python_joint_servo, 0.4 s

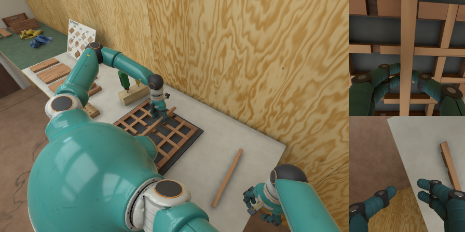R joints 71 124 -70 135 104 -68 -45, 267 -423 144, 0 0 -100, 28 96 0, 34, tips 0 -26 145, 12 25 146, -12 25 147. L joints 102 63 -92 119 -84 70 -15, 387 145 86, -5 -4 -100, 0 -100 4, 12, tips 0 14 145, 12 -15 146, -12 -15 146. Torso joints 465. Base. Camera -32 -346 794, 50 46 -73, 65 -76 -3
right.servo_j([1.245, 2.172, -1.226, 2.361, 1.815, -1.187, -0.778])
right.gripper.move(0.034)
right.move_thumb(0.000, -0.026, 0.145)
right.move_index(0.012, 0.025, 0.146)
right.move_middle(-0.012, 0.025, 0.147)
left.servo_j([1.774, 1.102, -1.606, 2.084, -1.468, 1.222, -0.257])
left.gripper.move(0.012)
left.move_thumb(0.000, 0.014, 0.145)
left.move_index(0.012, -0.015, 0.146)
left.move_middle(-0.012, -0.015, 0.146)
torso.move(0.465)
base.move(0.000, 0.000, 0.000)

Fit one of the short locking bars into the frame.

right.servo_j([1.241, 2.166, -1.229, 2.358, 1.811, -1.188, -0.777])
right.move_thumb(0.000, -0.025, 0.145)
right.move_middle(-0.012, 0.026, 0.146)
left.servo_j([1.687, 1.256, -1.643, 2.115, -1.524, 1.185, -0.400])
left.gripper.move(0.000)
left.move_thumb(0.000, -0.012, 0.130)
left.move_index(0.012, 0.004, 0.137)
left.move_middle(-0.012, 0.007, 0.136)
torso.move(0.466)
